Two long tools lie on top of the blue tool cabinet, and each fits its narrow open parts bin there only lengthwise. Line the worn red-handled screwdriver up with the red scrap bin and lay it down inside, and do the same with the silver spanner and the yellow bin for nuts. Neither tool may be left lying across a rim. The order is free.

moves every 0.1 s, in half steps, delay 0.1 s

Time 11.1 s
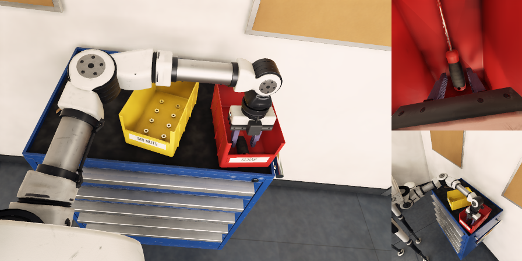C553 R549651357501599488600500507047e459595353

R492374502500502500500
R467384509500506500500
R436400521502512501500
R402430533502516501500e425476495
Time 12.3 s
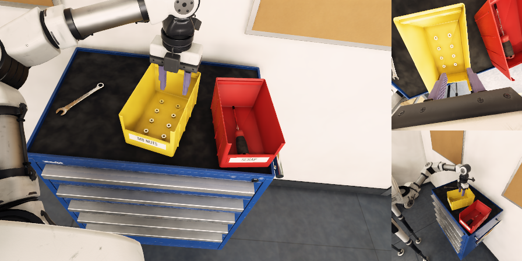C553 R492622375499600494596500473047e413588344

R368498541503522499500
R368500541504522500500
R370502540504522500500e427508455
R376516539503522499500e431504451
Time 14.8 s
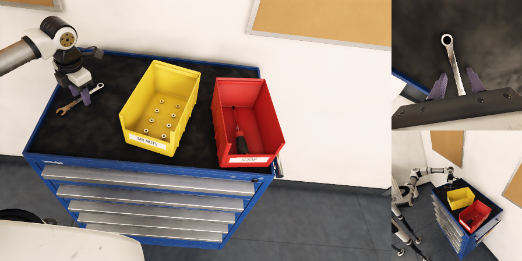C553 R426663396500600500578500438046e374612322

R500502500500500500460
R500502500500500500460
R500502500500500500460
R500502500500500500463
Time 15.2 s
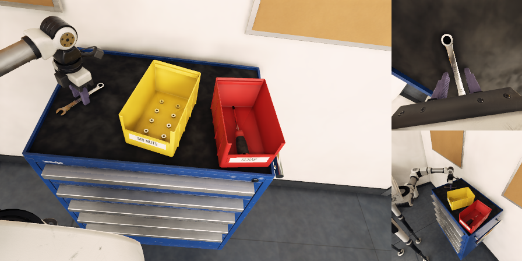C553 R426663396500600500578500438022e374612322

hold
hold
R500500500
R500490500
R503470499
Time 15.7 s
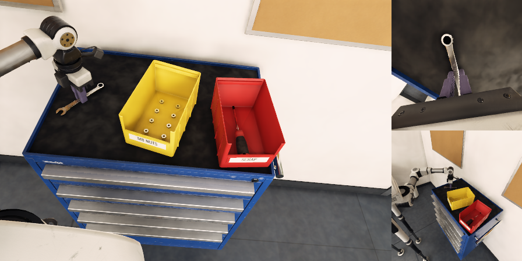C553 R426663396500600500578500438012e374612322

R513432498500496500500
R527402492500494500500
R555390487500490500500
R579396482500488500500
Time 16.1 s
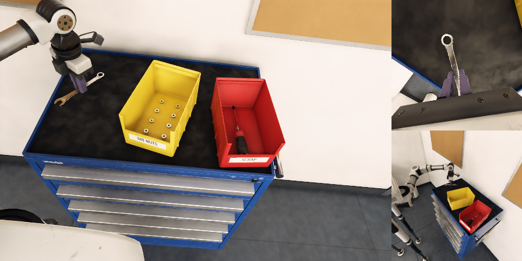C553 R432645395500600500581500441012e378603324

R592404478500486500500
R598414476498484499500
R610436471498480499500
R623460468500480500500
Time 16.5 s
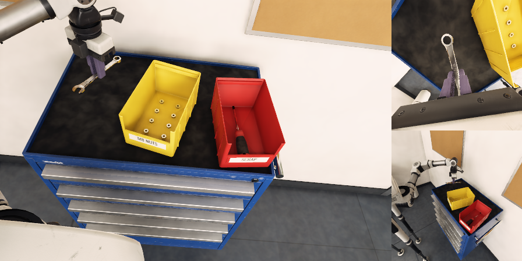C553 R452628390500600500587500451012e388591329

R631482465500480500500
R634494464500478500500
R627498465500478500500
R613498469500480500500e568494538
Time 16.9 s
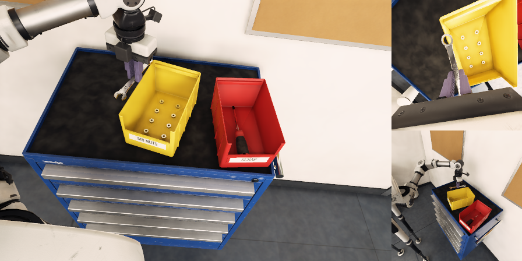C553 R475626384499600500593501463012e399586335

R581498478501486498500e550518537
R548500488499492497500
R521500495
hold
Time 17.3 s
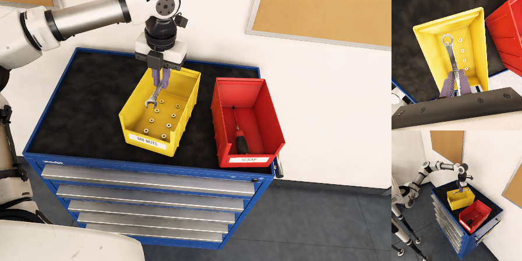C553 R490625380500600500596500471012e410587342

hold
hold
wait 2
R501526503
R503556504
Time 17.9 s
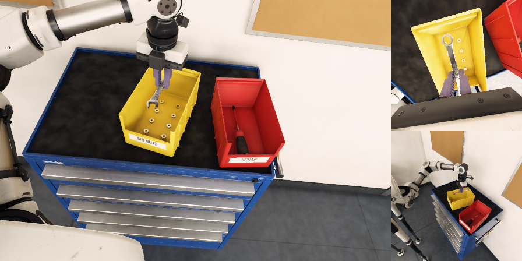C553 R491625380500600500596500471012e410587342

R502586505
R500602504
R499606502
R500600500
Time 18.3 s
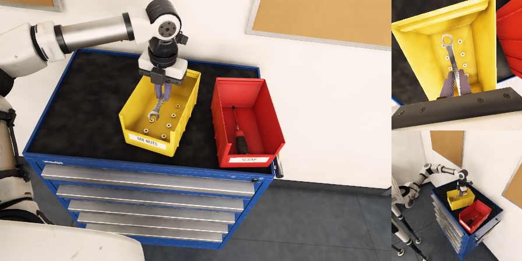C553 R491644381500600500596500471012e408596345

R501582498
R501562498
R503540499
R503522499
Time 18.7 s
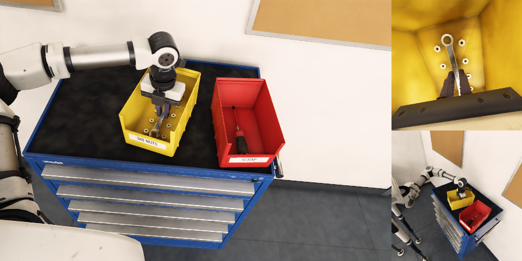C553 R491658380500600500596500471012e407601346

R501510498
hold
hold
hold
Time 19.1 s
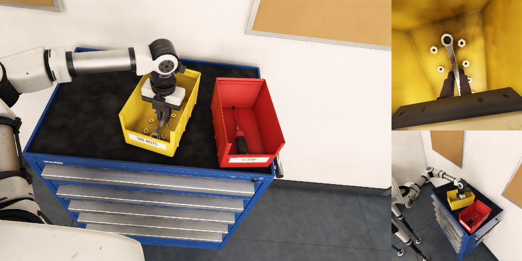C553 R491661380500600500596500471012e407602347

R500500500500500500515
hold
hold
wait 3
R500498500
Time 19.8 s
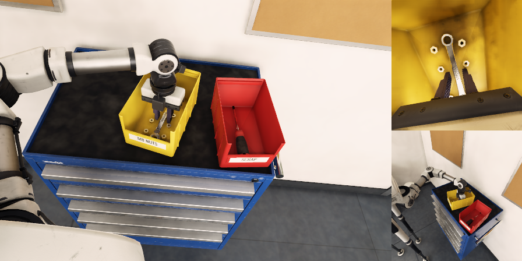C553 R491661380500600500596500471027e407602347

R500490500
R499474502
R501442503e505480496
R501412503
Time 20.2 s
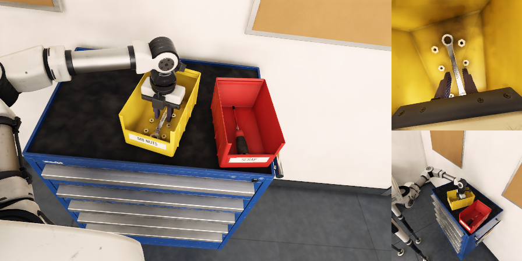C553 R491658380500600500596500471027e407600346

R502390501
R500382500
R499378497
R493382492
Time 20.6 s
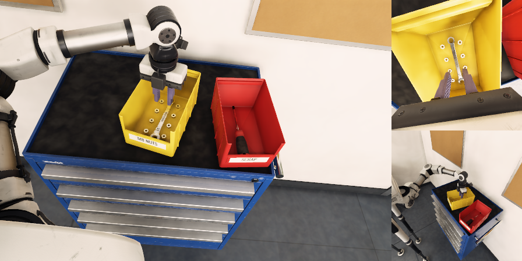C553 R491639381500600500596500471027e409592344

R485402469
R478430449
R480462450
R485484464
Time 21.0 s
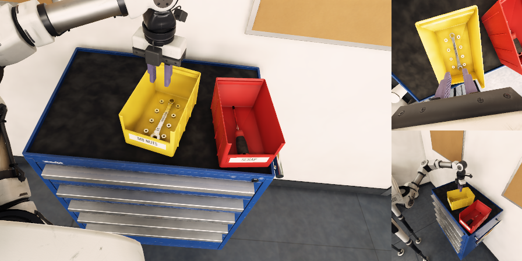C553 R488617374501600500596500471027e407582338

R492498482
hold
hold
hold
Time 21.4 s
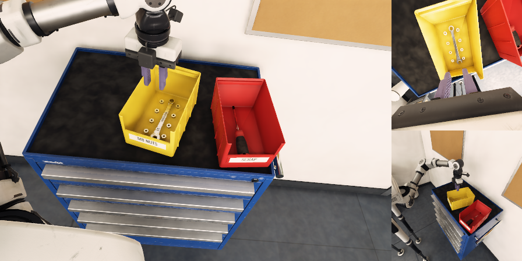C553 R487616370500600500596500471027e406582337

hold
hold
hold
hold
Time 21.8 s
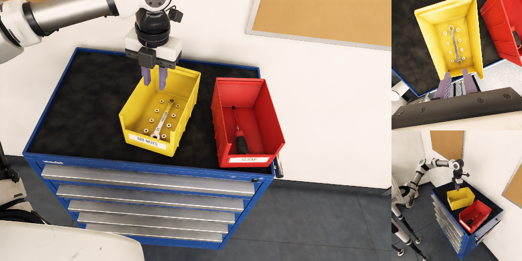C553 R487616370500600500596500471027e406582337

hold
hold
hold
hold
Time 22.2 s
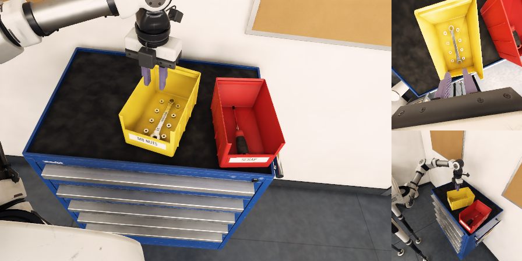C553 R487616370500600500596500471027e406582337

done
